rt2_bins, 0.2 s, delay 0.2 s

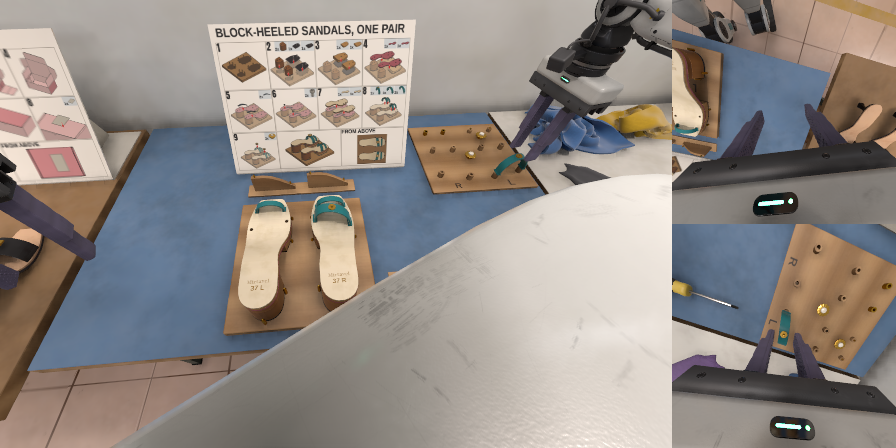R 313 -640 85, 0 0 -100, 97 -26 0, 36. L 456 202 158, 0 0 -100, 7 100 0, 76. Head -31 55. Camera 132 -38 460, 49 -30 -82, -52 -85 0

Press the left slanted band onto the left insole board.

0 128 129 124 128 128 128 183 128 128 128 128 128 128 103 128 128
